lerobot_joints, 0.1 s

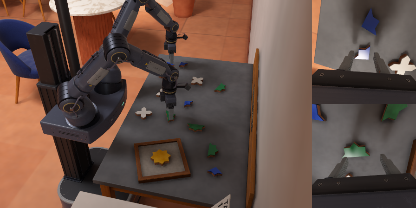R joints -28 50 4 93 -26 51 25, 445 26 61, 0 0 -100, 43 -90 0, 80. L joints 30 24 -28 99 -1 43 -32, 306 546 47, 0 0 -100, 37 -93 0, 48. Torso joints 483. Base. Camera 783 -1139 1044, -26 75 -61, 95 31 -3
{"right_j1.pos": -28.0, "right_j2.pos": 49.8, "right_j3.pos": 4.2, "right_j4.pos": 92.9, "right_j5.pos": -26.2, "right_j6.pos": 51.2, "right_j7.pos": 24.6, "right_grip.pos": 73, "left_j1.pos": 30.2, "left_j2.pos": 24.2, "left_j3.pos": -27.8, "left_j4.pos": 98.9, "left_j5.pos": -1.0, "left_j6.pos": 42.9, "left_j7.pos": -32.1, "left_grip.pos": 44, "t1.pos": 482.6, "forward.pos": 0.0, "left.pos": 0.0, "turn_left.pos": 0.0}

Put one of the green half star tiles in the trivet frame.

{"right_j1.pos": -29.7, "right_j2.pos": 53.1, "right_j3.pos": 4.2, "right_j4.pos": 90.1, "right_j5.pos": -26.0, "right_j6.pos": 51.0, "right_j7.pos": 26.1, "right_grip.pos": 73, "left_j1.pos": 30.2, "left_j2.pos": 24.1, "left_j3.pos": -27.8, "left_j4.pos": 98.9, "left_j5.pos": -1.1, "left_j6.pos": 42.9, "left_j7.pos": -32.1, "left_grip.pos": 44, "t1.pos": 482.7, "forward.pos": 0.0, "left.pos": 0.0, "turn_left.pos": 0.0}
